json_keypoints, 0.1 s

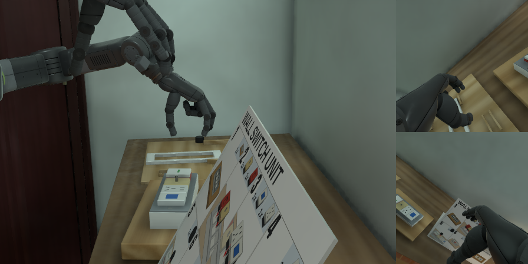R 435 -163 333, 0 0 -100, 100 0 0, 96, tips 15 -12 123, 21 106 124, 4 106 125, -13 107 122, -28 104 102. L 533 330 111, 1 -2 -100, -99 12 -2, 58, tips 15 -10 124, 24 -83 125, 6 -83 125, -10 -41 66, -21 -39 60. Base. Camera 508 -849 422, 4 97 -26, 100 -5 -3
{"right": {"points": [435.4, -162.7, 452.8, 377.0, -162.8, 333.0, 493.0, -162.9, 332.6], "thumb": [15.0, -12.0, 123.1], "index": [21.1, 105.7, 124.2], "middle": [4.0, 106.2, 125.3], "ring": [-12.5, 106.7, 121.6], "little": [-28.2, 104.4, 102.2]}, "left": {"points": [531.7, 332.1, 231.2, 494.7, 334.7, 110.6, 572.2, 325.4, 111.8], "thumb": [15.1, -9.9, 124.1], "index": [23.9, -82.8, 125.1], "middle": [6.4, -83.2, 125.2], "ring": [-9.7, -40.6, 65.5], "little": [-21.5, -39.1, 59.8]}, "base": [0.0, 0.0, 0.000]}

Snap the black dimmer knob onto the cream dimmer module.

{"right": {"points": [435.1, -162.7, 453.0, 376.9, -162.8, 333.1, 492.9, -162.8, 332.9]}, "left": {"points": [538.4, 388.0, 229.5, 502.0, 389.9, 108.6, 579.5, 380.6, 110.4], "thumb": [15.2, -9.7, 124.2], "index": [23.9, -83.4, 125.1], "middle": [6.4, -83.4, 125.2], "ring": [-9.7, -40.6, 65.6], "little": [-21.3, -39.2, 59.3]}}
